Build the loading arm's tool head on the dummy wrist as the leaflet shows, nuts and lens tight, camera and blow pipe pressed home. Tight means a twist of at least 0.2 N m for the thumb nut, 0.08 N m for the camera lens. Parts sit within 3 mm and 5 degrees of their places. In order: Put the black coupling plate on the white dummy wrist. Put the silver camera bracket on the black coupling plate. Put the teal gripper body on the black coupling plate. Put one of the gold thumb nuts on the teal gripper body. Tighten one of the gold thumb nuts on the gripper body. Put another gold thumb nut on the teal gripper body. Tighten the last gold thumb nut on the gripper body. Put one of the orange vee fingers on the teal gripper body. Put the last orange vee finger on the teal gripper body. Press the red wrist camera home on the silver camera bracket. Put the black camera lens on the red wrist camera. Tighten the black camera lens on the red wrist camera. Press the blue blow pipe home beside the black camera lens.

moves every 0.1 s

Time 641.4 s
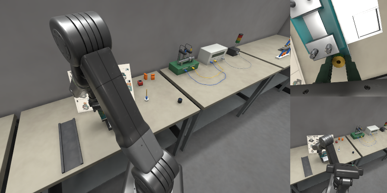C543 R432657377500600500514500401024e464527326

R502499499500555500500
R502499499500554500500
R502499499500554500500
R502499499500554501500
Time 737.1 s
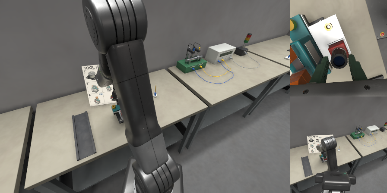C543 R466646380501600500524499403039e484518321

R501499499500444500500
R501499499500444500500
R501500499500444500500
R501500499500444500500
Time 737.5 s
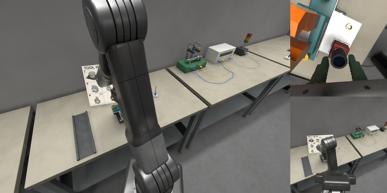C543 R466646379501600500588499452039e484517321

R501499499500444500500
R501499499500444500500
R501499499500456501500
R501500499500478501500
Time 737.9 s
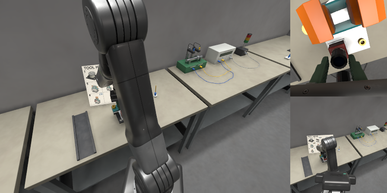C543 R466646379500600500596500527039e485517321

hold
hold
R501499499500500500461
hold
hold
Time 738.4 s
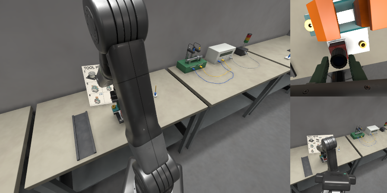C543 R466646379500600500595500532033e485517321

hold
hold
hold
R500500499500513500500
R500500500500535500500
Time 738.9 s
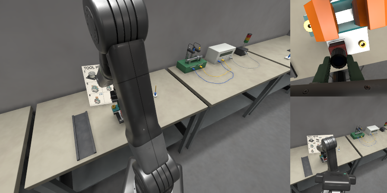C543 R466646379500600500597500525031e485517321

R500500500500550500500
R500500500500555500500
R500500500500556500500
R500500500500556500500
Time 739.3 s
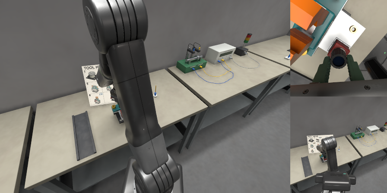C543 R466646379500600500586500450031e485517321

R500500500500556500500
R500500500500556500500
R500500500500557500500
R501500500500557500500
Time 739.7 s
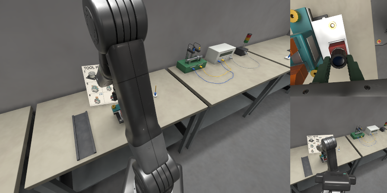C543 R466646379500600500521500402031e484517321

R501500500500556500500
R501500500500556500500
R501500500500556500500
R501500500500556501500
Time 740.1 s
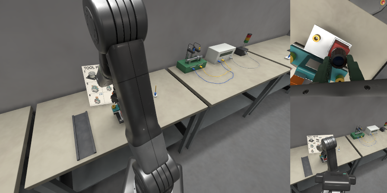C543 R466646380500600500442500419031e485517321

R501500500500556501500
R501500500500556500500
R501500500500557500500
R502500499500557501500
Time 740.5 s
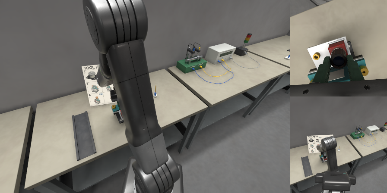C543 R466646380500600500401500488031e485517321

R502500499500556501500
R501500499500556500500
R501500499500556500500
R501500499500556501500
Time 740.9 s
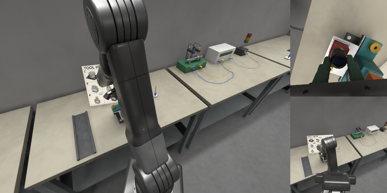C543 R467646380500600500424500565031e485517321

R501500499501556501500
R501500499501556500500
R500500499500556500500
R500500499500557500500
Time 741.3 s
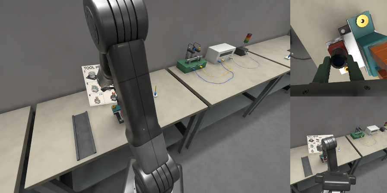C543 R467646379500600500497500600031e485517321

R500500499501557500500
R500500499501556500500
R500500499501543500500
R500500499501522500500
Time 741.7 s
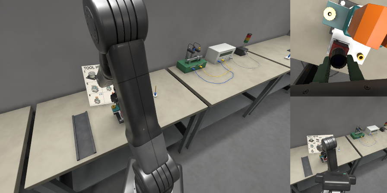C543 R467646379500600500567500574031e485517321

hold
hold
hold
R500500500500499500510
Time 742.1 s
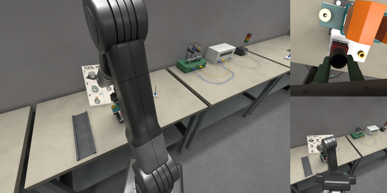C543 R467646379500600500571500570031e485517321

R500500500500499500507
R500500499501500500500
hold
hold
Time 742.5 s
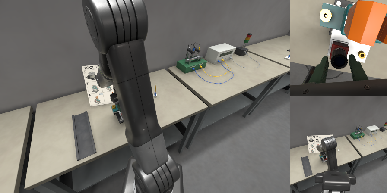C543 R466646379500600501571500570038e485517321

hold
R501499500500487500500
R501499500500465500500
R501499500500450500500
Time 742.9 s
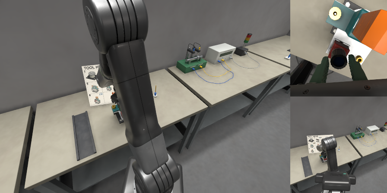C543 R466646379500600501544500590038e485517321

R501500499500445500500
R501500499500444500500
R501500500500443500500
R501499500500443500500
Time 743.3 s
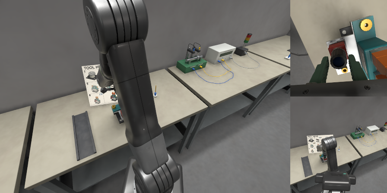C543 R467646380500600500464500593038e485517321

R501499500500444500500
R501499500500444500500
R501500500500444500500
R501500500500444500500
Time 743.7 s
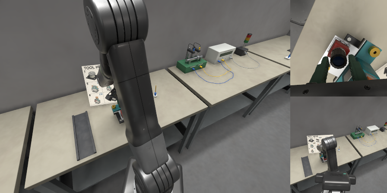C543 R467646380499600500407500536038e485517321

R500499500500444500500
R500499499500444500500
R500500499500444500500
R500500499501444500500
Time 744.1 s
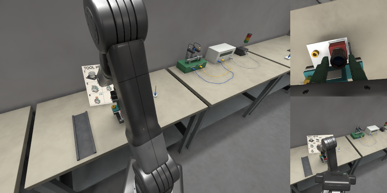C543 R466646380500600499410499456038e485518322

R500499499501444500500
R501499499500443500500
R501499499500443499500
R500500499500444499500
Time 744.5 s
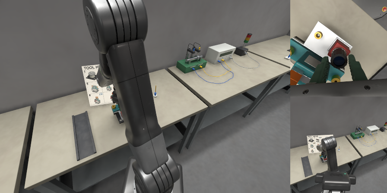C543 R466646380500600500473500404038e485517321

R500500499500444500500
R501499499500444500500
R501499499500444500500
R501499498500444500500
